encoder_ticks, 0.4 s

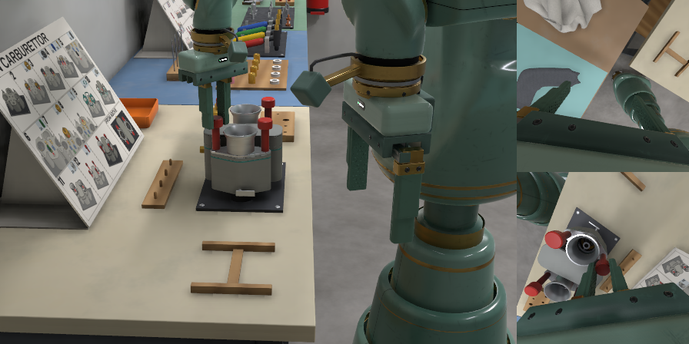R joints 84 24 -86 104 -137 113 102, 423 -62 152, 0 0 -100, 86 51 0, 23. L joints 12 102 -10 122 128 -97 60, 335 430 222, 0 0 -100, 0 -100 0, 110. Torso joints 380. Base. Camera 590 1008 529, -20 -89 -40, -98 22 -1
3000,2319,1075,3233,489,3333,3207,23,2183,3203,1932,3441,3501,939,2728,110,380,0,0,2048

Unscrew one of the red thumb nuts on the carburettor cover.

3073,2322,991,3237,586,3233,2698,17,2182,3203,1934,3441,3502,939,2729,110,380,0,0,2048
